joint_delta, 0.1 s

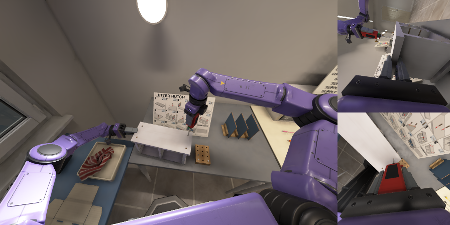R joints 112 54 79 116 69 109 -12, 443 -184 327, 1 1 -100, 61 -79 0, 46. L joints 76 28 50 48 61 -108 -7, 531 119 164, -24 -97 0, 0 0 -100, 16. Torso joints 842. Base. Head -10 48. Camera 126 -13 757, 66 -12 -74, -17 -98 0

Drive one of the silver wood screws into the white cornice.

R488501495500498490509490 L497498501495501496503484 B500500500
